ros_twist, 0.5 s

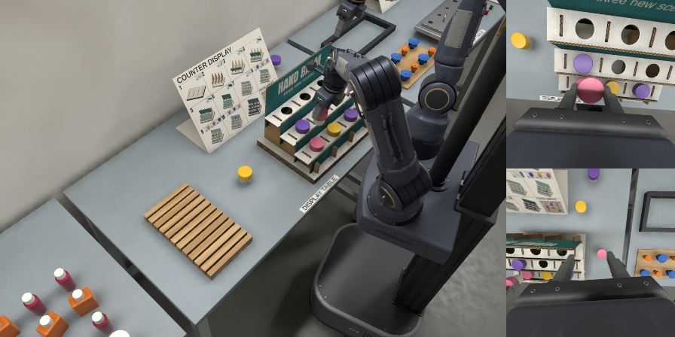R 435 -334 327, 19 -3 -98, -15 -99 0, 61. L 374 -19 220, 20 -5 -98, -25 -97 -1, 48. Base. Camera 97 983 1183, 29 -56 -78, -89 -46 0

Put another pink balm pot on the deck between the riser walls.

right_twist: {linear: {x: 0.000, y: -0.002, z: -0.001}, angular: {x: 0.00, y: 0.00, z: 0.00}}
right_gripper: {position: 0.061}
left_twist: {linear: {x: 0.048, y: -0.151, z: -0.055}, angular: {x: 0.00, y: 0.00, z: 0.00}}
left_gripper: {position: 0.038}
cmd_vel: {linear: {x: 0.000, y: 0.000}, angular: {z: 0.000}}
